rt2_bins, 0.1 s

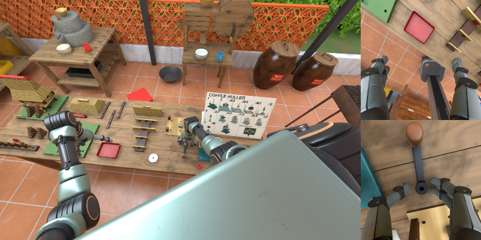R 439 -233 779, -6 12 -99, 67 74 5, 42, tips 0 -32 145, 12 28 147, -12 28 147. L 545 238 1011, 0 0 -100, 0 -100 0, 126, tips 0 75 145, 12 -74 147, -12 -74 147. Base. Head -26 57. Camera 116 -30 1680, 48 -24 -84, -44 -90 0

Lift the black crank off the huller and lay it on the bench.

0 129 127 138 127 128 130 167 128 128 128 128 128 128 128 128 128 128 128 128 128 128 128 0 128 128 128 128 128 128 128 128 128 128 128 128 128 128
